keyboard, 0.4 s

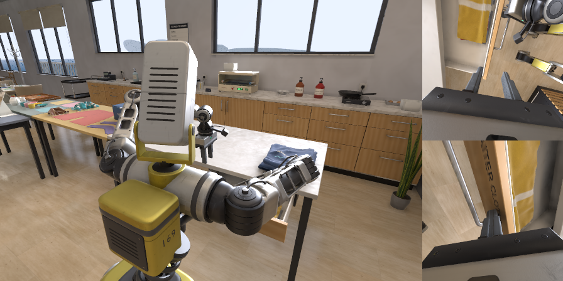R 130 683 789, 28 83 49, 41 -56 72, 0. L -14 432 867, 6 100 7, -50 9 -86, 42. Base. Camera 1448, 0 37 93, 100 -1 0

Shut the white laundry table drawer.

R> d12 r1 w20 i1 l1
